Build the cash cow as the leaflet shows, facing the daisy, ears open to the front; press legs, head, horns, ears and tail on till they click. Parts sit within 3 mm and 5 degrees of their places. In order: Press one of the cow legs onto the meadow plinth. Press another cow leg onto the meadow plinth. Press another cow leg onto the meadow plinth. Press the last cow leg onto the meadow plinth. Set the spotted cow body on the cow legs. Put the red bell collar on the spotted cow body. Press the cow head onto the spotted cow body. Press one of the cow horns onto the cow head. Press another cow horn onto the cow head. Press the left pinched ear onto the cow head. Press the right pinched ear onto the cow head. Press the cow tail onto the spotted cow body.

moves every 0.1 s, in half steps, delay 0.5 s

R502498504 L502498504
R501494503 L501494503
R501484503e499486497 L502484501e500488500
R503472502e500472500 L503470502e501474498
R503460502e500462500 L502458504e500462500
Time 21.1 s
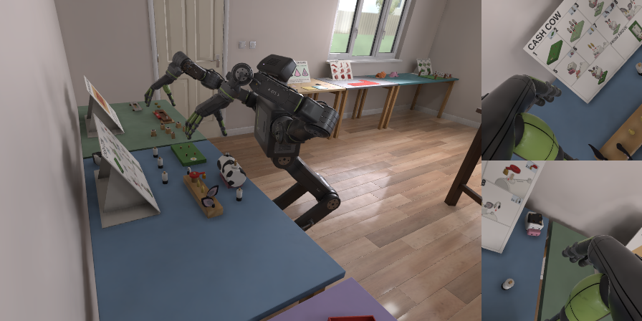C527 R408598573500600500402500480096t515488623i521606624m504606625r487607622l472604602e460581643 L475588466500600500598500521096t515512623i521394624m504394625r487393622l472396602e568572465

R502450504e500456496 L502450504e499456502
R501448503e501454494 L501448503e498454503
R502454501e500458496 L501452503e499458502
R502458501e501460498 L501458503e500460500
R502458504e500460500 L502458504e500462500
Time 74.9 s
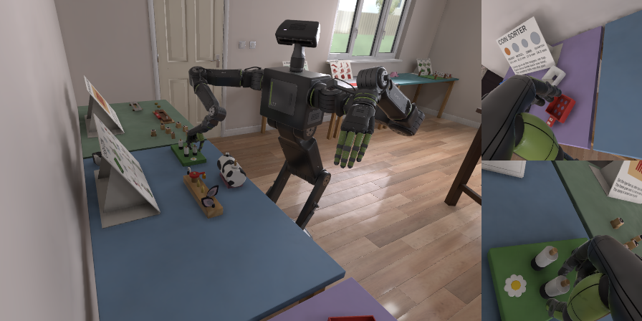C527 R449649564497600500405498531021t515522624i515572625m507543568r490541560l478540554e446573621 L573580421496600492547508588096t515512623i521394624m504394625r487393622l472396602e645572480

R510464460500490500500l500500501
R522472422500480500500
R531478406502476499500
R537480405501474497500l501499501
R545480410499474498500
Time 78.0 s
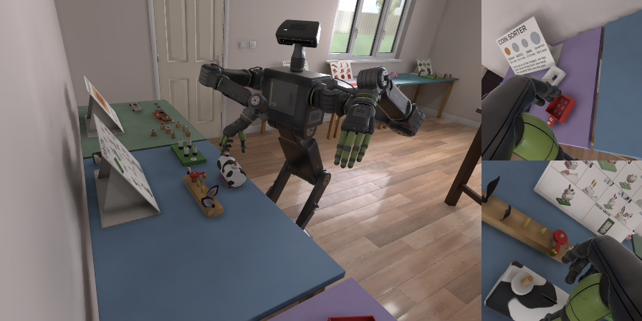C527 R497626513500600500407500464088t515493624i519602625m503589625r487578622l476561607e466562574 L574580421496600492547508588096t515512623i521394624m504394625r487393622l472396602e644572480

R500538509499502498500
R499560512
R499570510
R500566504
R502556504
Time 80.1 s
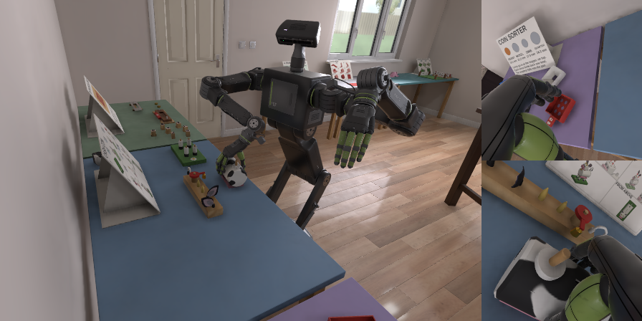C527 R497650514500600500407500464090t515496624i521603625m504599626r487599621l473592608e467575572 L574580421496600492547508588096t515512623i521394624m504394625r487393622l472396602e644572480

Rm500496500r500495500
Rm500495500r500495500
Rm500495500r501500500
Rm500495500r500501500
Rt500515502i500492502m500498499r500502500l499504499
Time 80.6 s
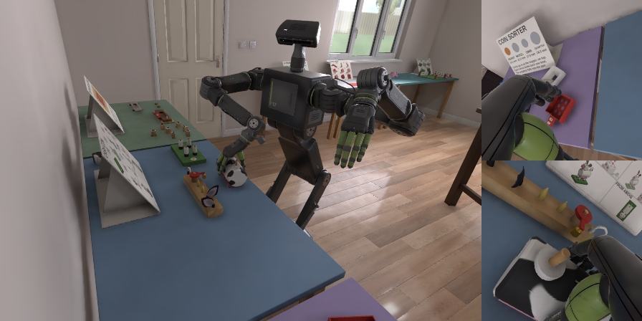C527 R497650514500600500407501464090t515493624i521604625m504593626r487591621l473589609e467575572 L574580421496600492547508588096t515512623i521394624m504394625r487393622l472396602e644572480

Rt500530502i499484503m500494499r500500501
Rt501542499i499478503m500490498r500498500
Rt500535499m500485498r501493500
Rm500483498l500499501
Rr501492500l500498501
R499496503t499534498m501483498l500501500
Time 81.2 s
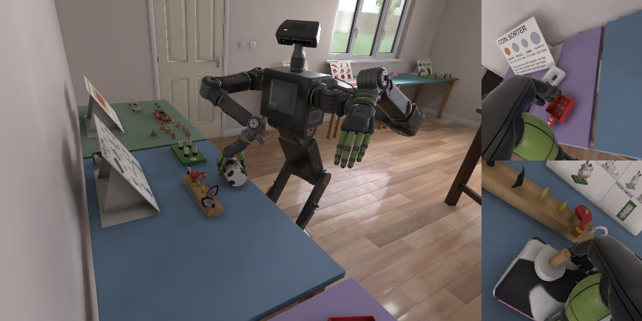C527 R497650514501600500407501464083t516497625i521599626m504591625r487591621l473590609e467575572 L574580421496600493547508588096t515512623i521394624m504394625r487393622l472396602e644572480

R499492503r500492500
R501484502
R501480502
R493462499t497534498r501492500l500501500
R482432496500498500500
R472412495500496500500l500499500
R464406497500496500500l500501500
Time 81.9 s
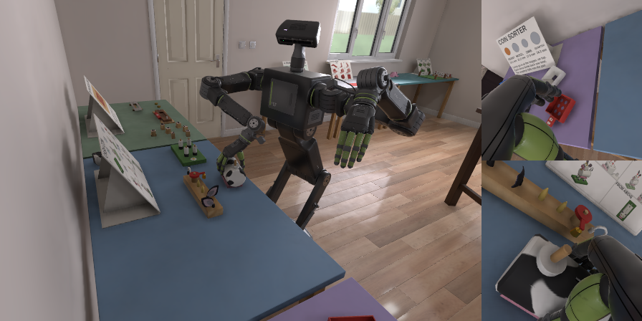C527 R497649514501600500407501464078t517501626i520594627m504592625r487592621l472591608e467574572 L573581421496600493547508588096t515512623i521394624m504394625r487393622l472396602e644572480

R451414510500496500500
R437428530
R424450545500496500500
R420472554
R420486562500498500500
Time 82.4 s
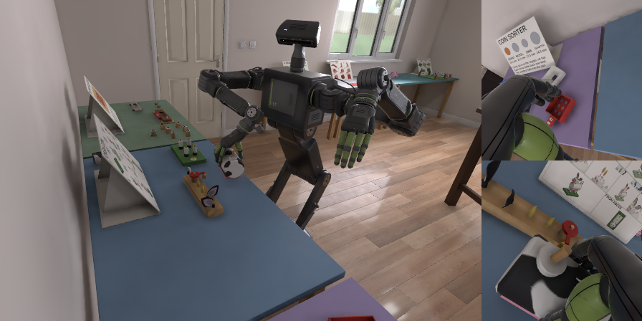C527 R492633513500600500407501463078t516500625i520594627m504592625r487592621l473591608e463563577 L574580421496600493547508588096t515512623i521394624m504394625r487393622l472396602e644572480

R422494565500496500500
R424496570
R431496574500498500500
R437496577500498500500
R443498581500498500500
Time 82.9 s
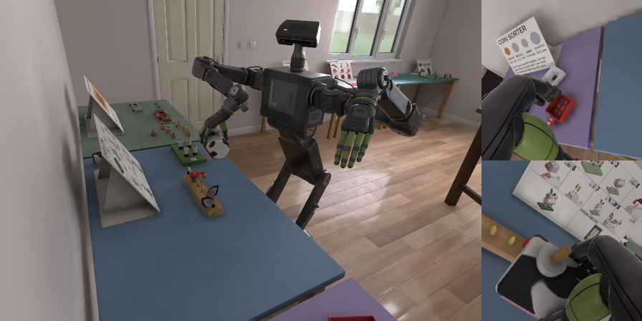C527 R473619523501600500408501460078t516500625i520594627m504592625r487592621l472593608e453557599 L573580421496600492547508588096t515512623i521394624m504394625r487393622l472396602e644572480

R447498583500498500500
R451496586501496502500t497534498i501486501l500499500
R455496586e515510603
R459500588500498500500e523514606
R469516573e522522583
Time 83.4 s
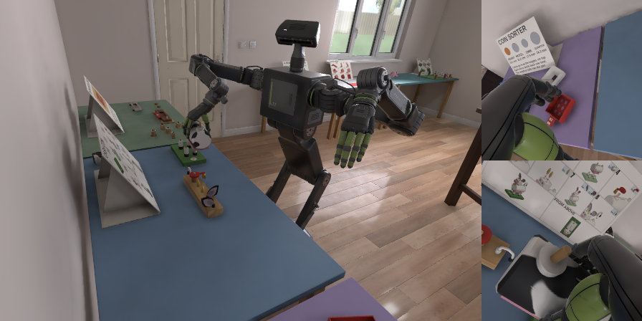C527 R454619543501600500410501457078t516500625i520594627m504592625r487592621l472593608e447559627 L573580421496600493547508588096t515512623i521394624m504394625r487393622l472396602e645572480

R483540548500498500500e515524549
R494542523i500488502
R499520507
R501502502
Rt500534499i499487501m501484499
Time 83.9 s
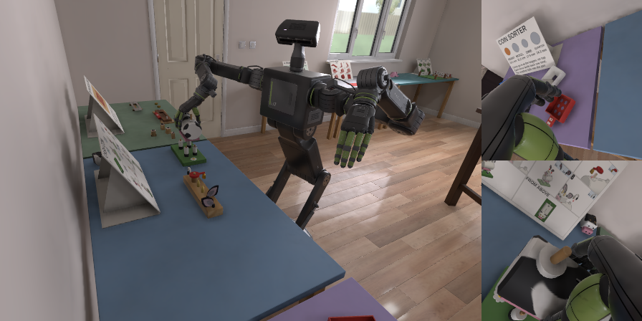C527 R441620566500600500411500455077t514500625i521593627m504592625r488592621l472592608e452563655 L573580421496600493547508588096t515512623i521394624m504394625r487393622l472396602e645571480

hold
hold
R499506503497496499500
R497516504493494499500
R498514505495496498500
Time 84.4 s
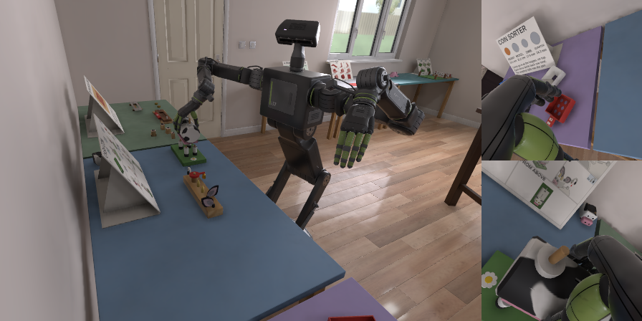C527 R440627570500600500411500454078t514500625i522594628m504592625r488592621l472592608e453566658 L573581421496600493547508588096t515512623i521394624m504394625r487393622l472396602e645571480

R500508504
R501506502t501534499m500484498r500492500
R501506502
hold
hold
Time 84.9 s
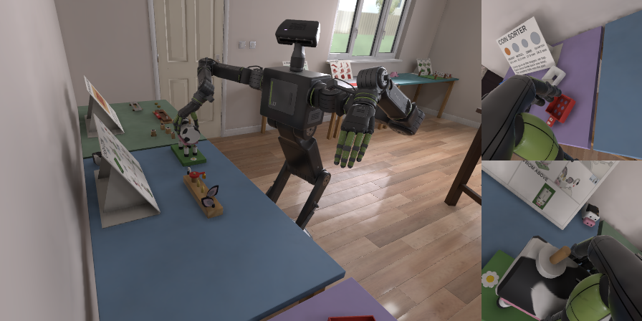C527 R439629570501600497413500451078t514500625i521593627m504592626r488592621l472592608e454568660 L573580421496600492547508588096t515512623i521394624m504394625r487393622l472396602e645571480

hold
hold
R502504504
R502512504500498500500
R502510504
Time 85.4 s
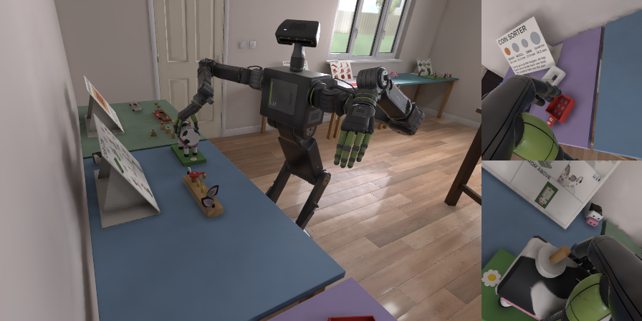C527 R439631570501600497413500451078t515500625i521593627m504592626r487591621l472592608e453568660 L573580421496600492547508588096t515512623i521394624m504394625r487393622l472396602e645571480

R502504504
hold
hold
R501500502500500500500t500526500i500491501m501488499r500494500l500499501
Rt500509501i500497501m500496500r500498500l500500501
Rt500499500i500501500m500501500r500501500l500501500
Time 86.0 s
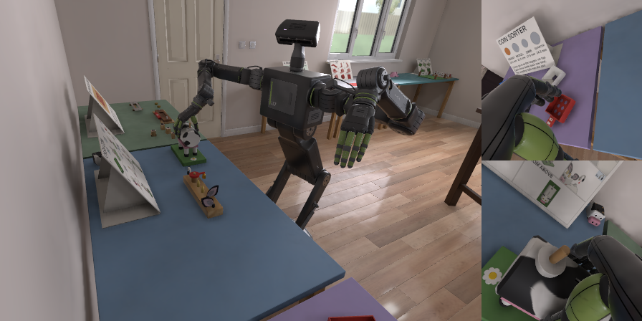C527 R439633570501600497413499450078t515500625i521593627m504592626r487591621l472592608e454569660 L573580421496600492547508588096t515512623i521394624m504394625r487393622l472396602e645571480

Rt500497500i500502500m500503500r500503500l500503499
R502500504t500496500i500502500m500505500r500505500l500506498
Rt500492498i500506498m500514499r500512500l500511495
Rt500492498i500507498m500512500r501509500
Ri500509497r500507500l500507496
Rt500498499i500509497m500501500r500504500l500504498
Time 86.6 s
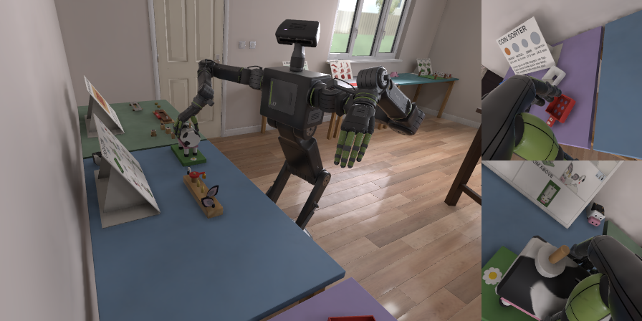C527 R439633570501600497413499450083t515497625i521596627m504594626r487593621l472592608e453569660 L573580421496600492547509588096t515512623i521394624m504394625r487393622l472396602e645571480

Ri500503499
Ri500499500
Rt500499500
hold
hold
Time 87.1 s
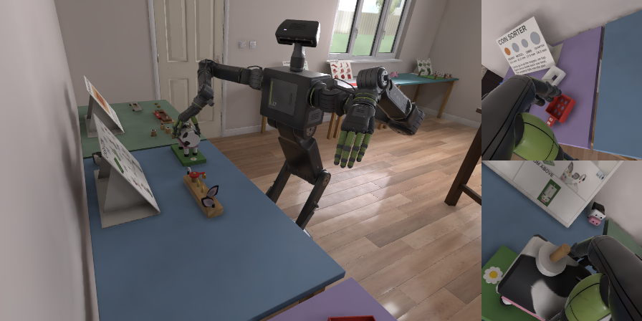C527 R440633570501600497413500450096t515488623i521607624m504607626r487606621l473602604e453569660 L573580421496600492547508588096t515512623i521394624m504394625r487393622l472396602e645571480

hold
hold
hold
hold
hold
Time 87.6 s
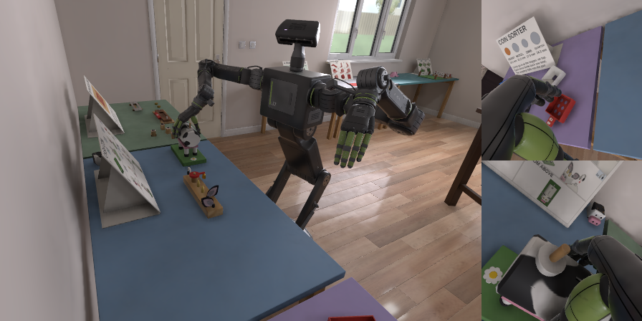C527 R440633570501600497413500450096t515488623i521606624m504606625r487607621l472604602e453569660 L573580421496600492547508588096t515512623i521394624m504394625r487393622l472396602e645571480

hold
R501482502
R499466503
R500450504
R501436502
R501422502
R503420494500498500500
R516440462500486500500e489470467
R530466429503472501500e478466439
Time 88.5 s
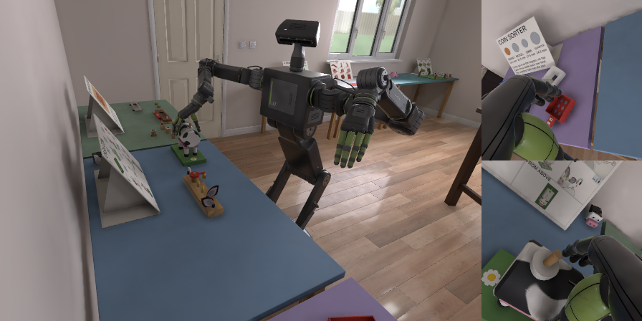C527 R439627570501600497413499450096t515488623i521606624m504606625r487607621l472604602e454567661 L573580421496600492547508588096t515512623i521394624m504394625r487393622l472396602e645571480

R536484410503466501500e476470422
R535490404500466500500e479478418
R530494404500466500500e483484418
R528496405500466500500e487490414
R528498405498466501500e492494413
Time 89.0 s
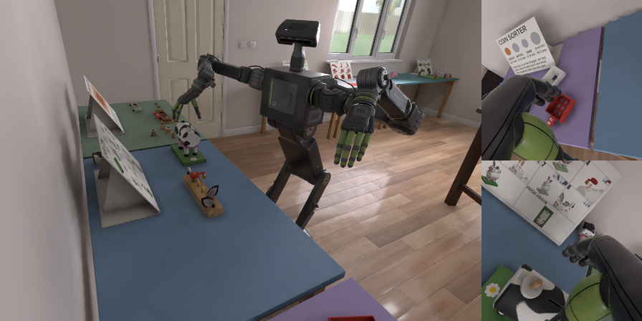C527 R443610562501600498419500441096t515488623i521606624m504606625r487607621l472604602e452560654 L574580421496600492547509588096t515512623i521394624m504394625r487393622l472396602e645571480

R526500404498468501500e496496413
R524504405498468501500e502502410
R523508404498468501500e506506410
R523524408498470501500
R521544416498470501500
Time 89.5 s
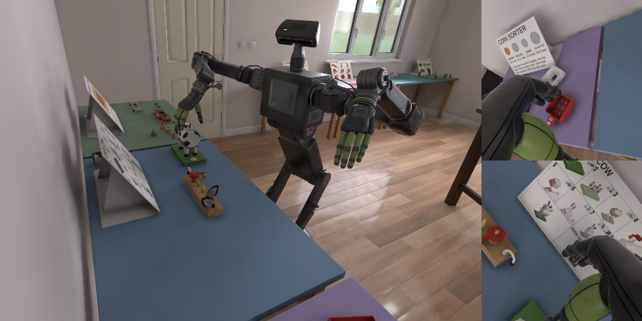C527 R452609532501600500445500416096t515488623i521606624m504606625r487607621l472604602e448556631 L573580421496600492547509588096t515512623i521394624m504394625r487393622l472396602e645571480

R516566432498470501500
R509582450498470501500
R504584466498476501500
R503572480498482501500
R501542493499490503500
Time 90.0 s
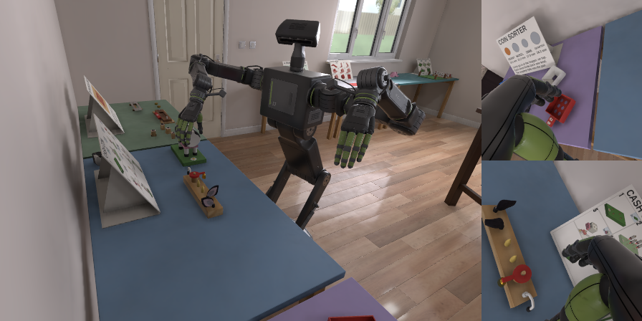C527 R458615508501600500470501405096t515488623i521606624m504606625r487607621l472604602e450559607 L574581421496600493547508588096t515512623i521394624m504394625r487393622l472396602e645571480

R500514500
hold
R500498504
hold
Rr500498500
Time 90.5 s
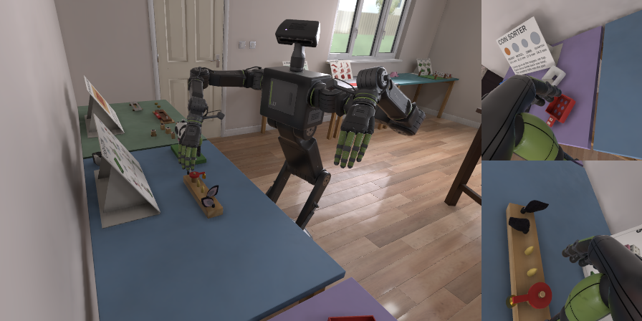C527 R459634498500600501489501401096t515488623i521606624m504606625r487607621l472604602e451571597 L573580421496600493547508588096t515512623i521394624m504394625r487393622l472396602e645571480

Ri501500500m501500500r500480501l500492504
Ri502500500m502500500r501449487l503464506
Ri502500500r502438458l506440486
Rr503457447l506446457
Rr501485461l501474455
Rl502497472
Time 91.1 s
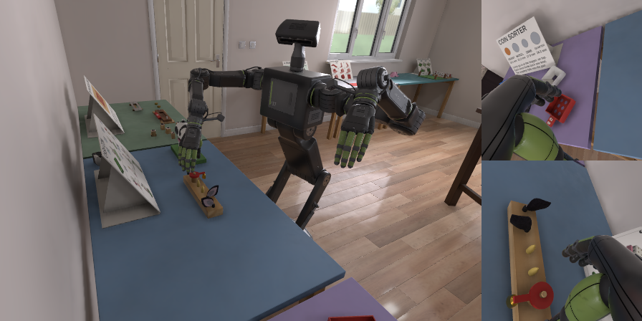C527 R459634498499600500489500401096t515488623i521606624m504606625r487605622l472604603e451571597 L574580421496600492547508588096t515512623i521394624m504394625r487393622l472396602e645571480

Rr500501496l501501493
Rt500505502i501492502m501494500r500501498l501500496
R499504503t500512502i501483502m501488500
R499510503499500498500t500511501i500485501m500488500
R498514505t500512500i500490500m500488500
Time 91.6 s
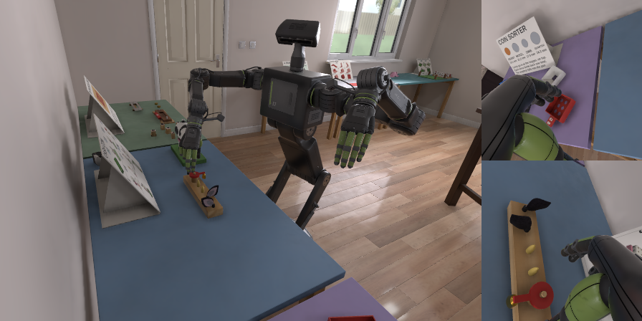C527 R459634498499600500489500401096t515488623i523605624m506606625r490539569l478538566e451571597 L574580421496600493547508588096t515512623i521394624m504394625r487393622l472396602e645571480

R496516505t500509500i500491500m500488500
R497524504t500511500i500496500m500489500
R499532503t500505500i500496500m500495500
R500532504t500503500i500498500m500497500
R501526502t500503500
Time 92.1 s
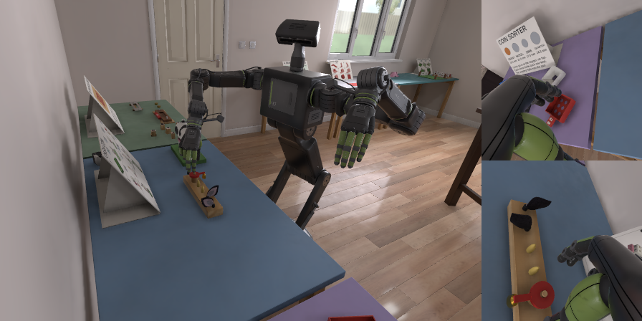C527 R459636498500600500489500401078t515499625i524589626m506594625r490540566l479539560e451572597 L574580421496600492547508588096t515512623i521394624m504394625r487393622l472396602e645571480

R501522502m500497500r500500499
R499516503t500515498i499493499m500492498r500500497l500501498
R500508504t500505499i500498499m500497499r500500499l500501500
Rt500498500i500501500m500502500r500500501
Rm500505501l500500501
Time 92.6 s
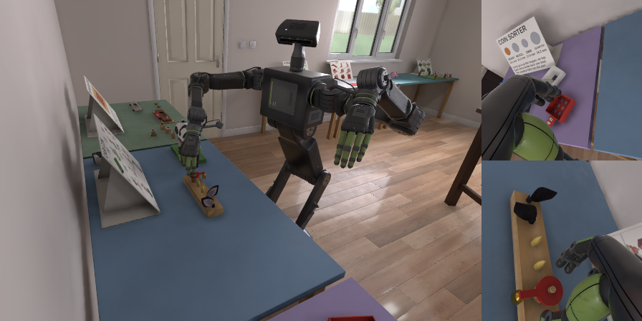C527 R458644498500600500489500401057t515510625i524582626m506582625r490540566l479539560e452577596 L573580421496600492547508588096t515512623i521394624m504394625r487393622l472396602e645571480

hold
Rt500505500i500495500m500495500
Ri500495500m500495500
Rt500506500i500495500m500495500
Rt500504500i500495500m500495500
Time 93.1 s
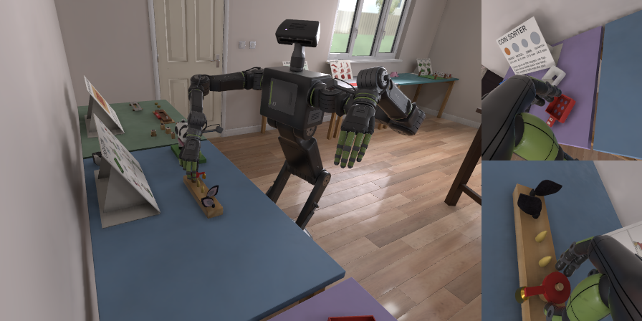C527 R458647499500600500489500401050t515515624i524580625m506579625r490540566l479540559e452578596 L573580421496600492547508588096t515512623i521394624m504394625r487393622l472396602e645571480

Rt500504500i500494500m500495500
Rt500504500i500494500m500495500
Rt500504500i500494500m500495500
Rt500502500i500498500m500499500
Rt500508498i499496499m500498499r500500498l501500499
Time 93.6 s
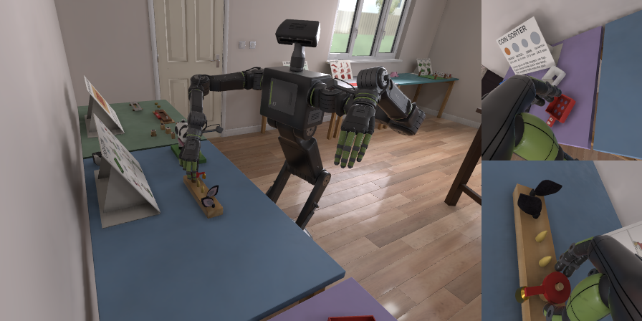C527 R458647499500600500489500401041t515519624i524575626m506575625r490540566l478539560e452578596 L574580421496600492547508588096t515512623i521394624m504394625r487393622l472396602e645571480

Rt501514497i499494498m500496498r500500497l501500497
Rt501515497i499493498m500494498
Rt501515497i499491498m500493498r500500497l501500497
Rr500500497
Rl501500498
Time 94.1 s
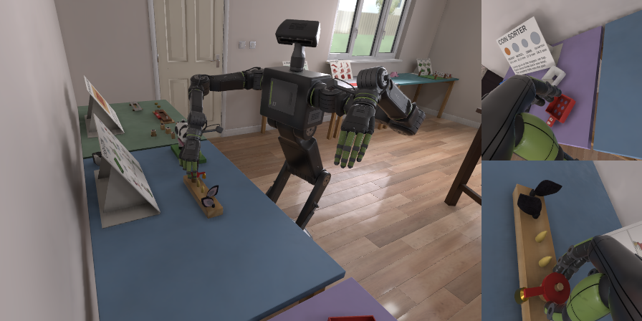C527 R458647499500600500489500401035t515521624i524571626m506571625r490540565l479539559e452578596 L574580421496600492547508588096t515512623i521394624m504394625r487393622l472396602e645571480

Rr500500497l500500498
R501496502
R501490502r500501497l500500498
R501482502
R499476503t502515497r500501498l500501498
R500470504500502500500
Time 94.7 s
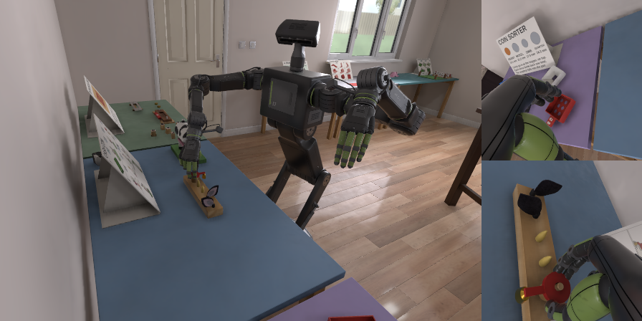C527 R458647499500600500489500401033t515522624i524570625m506570625r490540561l479540555e452578596 L573580421496600493547508588096t515512623i521394624m504394625r487393622l472396602e645571480

R496454514500514500500
R493440524500528500500r500501499l500501499
R493432529500536500500
R496428530500536500500e497452515
R495428528500536500500r499501499e500448513
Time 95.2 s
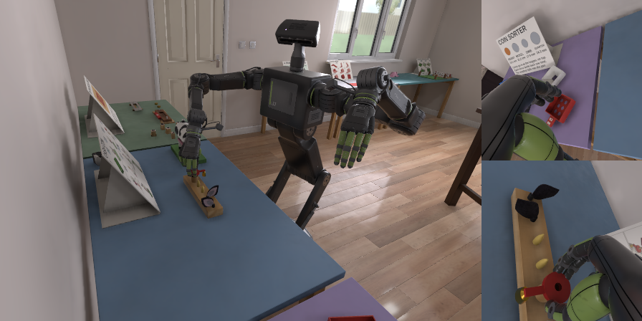C527 R458642499500600500489500401033t515522624i524570625m506570625r490541557l478540552e452576597 L573580421496600493547508588096t515512623i521394624m504394625r487393622l472396602e645571480

R494430526500536500500
R495436528502536499500
R494436531502536499500
R493442538500536500500
R493446547500534500500
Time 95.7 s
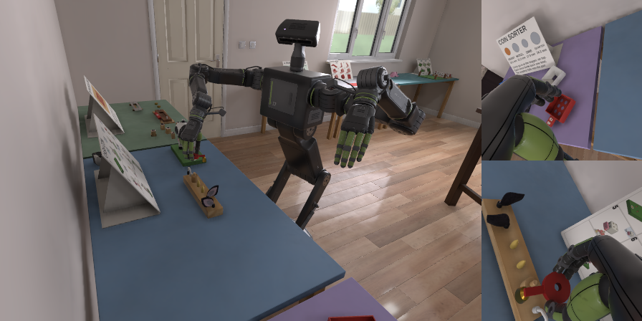C527 R457624505500600499459500409033t515522624i524570625m506570625r490542556l478541551e450563602 L574580421496600492547508588096t515512623i521394624m504394625r487393622l472396602e645571480

R489456556500534500500
R486466562502536499500
R484478568502536499500
R485488569500536500500
R485496569500536500500
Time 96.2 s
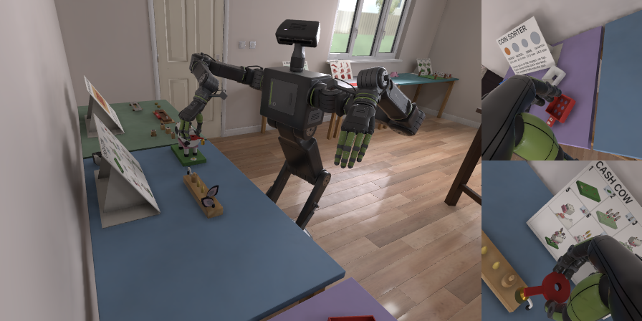C527 R455608514500600499430500428033t515522624i524570625m506570625r489542556l478541551e451553607 L574580421496600493547508588096t515512623i521394624m504394625r487393622l472396602e645571480

R486498571502534499500
R483498573502534499500
R483498573502536499500
R483500573502536499500
R483500573502536499500
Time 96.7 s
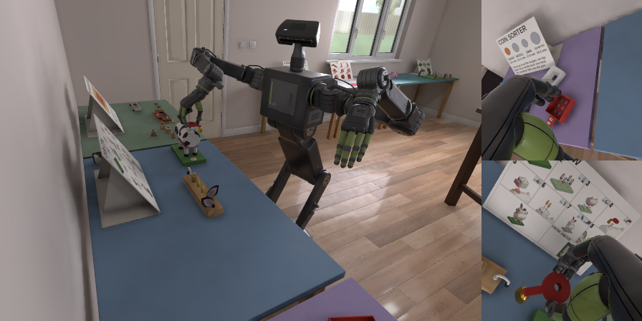C527 R451603532500600499410500457033t515522624i524570625m506570625r489542556l478541551e450549618 L573580421496600492547508588096t515512623i521394624m504394625r487393622l472396602e645572480

R484502572500536500500e503496535
R486508567500534500500
R491528546502528499500
R495546525502520499500
R499534510500510500500
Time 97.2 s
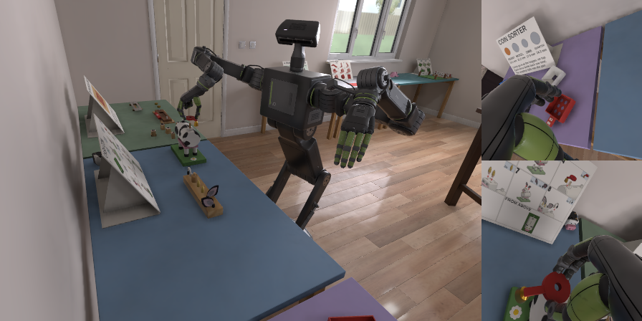C527 R446603552501600499401501489033t515522624i524570625m506570625r489542556l478541551e449550629 L574580421496600493547508588096t515512623i521394624m504394625r487393622l472396602e645572480

R500510504500504500500
R502498504
hold
hold
hold
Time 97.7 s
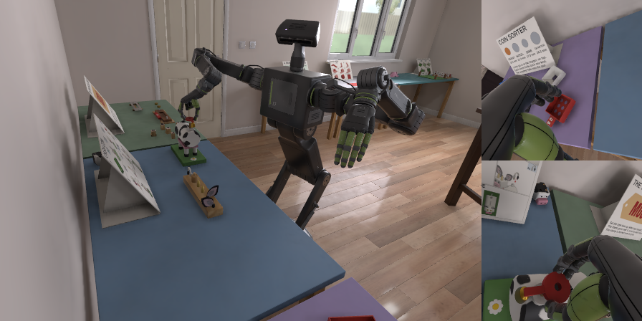C527 R444610562501600499401501512033t515522624i524570625m506570625r489542556l478541551e449552633 L573581421496600493547508588096t515512623i521394624m504394625r487393622l472396602e645571480

R499504503496500502500
R502510504494500501500
R502510504
R499508503
R499508503
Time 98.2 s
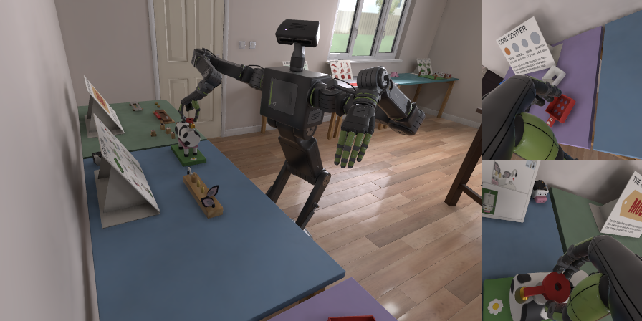C527 R444610562501600499401501513033t515522624i524570625m506570625r489542556l478541551e449552633 L574580421496600492547509588096t515512623i521394624m504394625r487393622l472396602e645571480

R499508503
hold
hold
R500498504498500501500
hold
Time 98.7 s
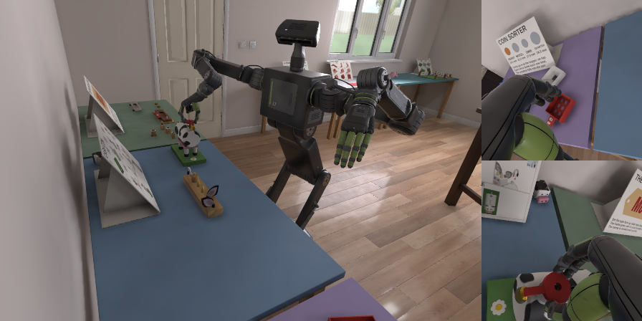C527 R444613562500600497401500513033t515522624i524570625m506570625r489542556l478541551e449554634 L573580421496600492547508588096t515512623i521394624m504394625r487393622l472396602e645571480

hold
R501506502
R501514502
R499516503
R499514503
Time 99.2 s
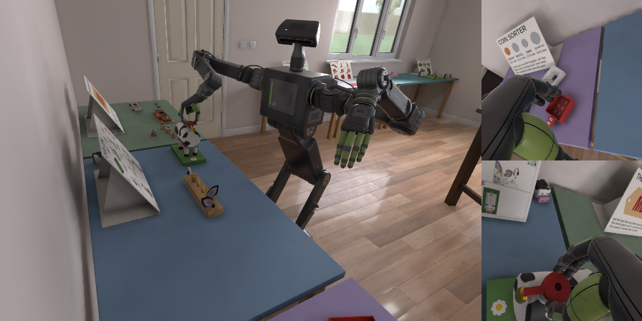C527 R444614562500600496401500513033t515522624i524570625m506570625r489542556l478541551e448554634 L574580421496600493547508588096t515512623i521394624m504394625r487393622l472396602e645571480

R500514504
R502514504
R501508502
R499504503
hold
